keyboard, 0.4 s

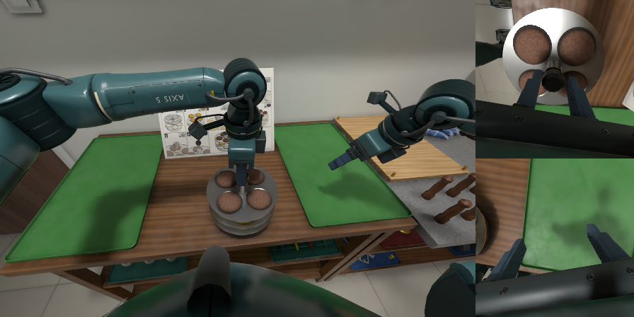R 286 327 342, -18 91 37, 90 0 44, 90. L 9 321 286, 0 100 0, 5 0 100, 37. Base. Camera 480, 0 69 72, 100 0 0

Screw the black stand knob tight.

L> s1 e2 x20
